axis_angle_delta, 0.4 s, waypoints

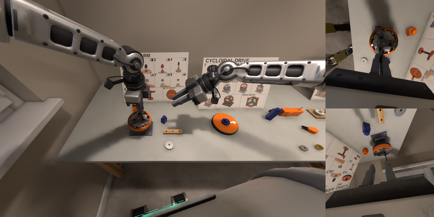R 421 -150 207, 20 74 -64, -97 26 0, 28. L 433 -3 183, 0 1 -100, 94 -35 0, 5. Base. Head -14 49. Camera 116 -19 530, 64 -16 -75, -25 -97 0

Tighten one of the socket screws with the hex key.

right position: 0.0 0.0 0.0; rotation: -0.99 0.13 -0.09 0.1
left position: 0.1 0.1 -0.5; rotation: 0.00 0.02 -1.00 1.0; gripper: 0.0
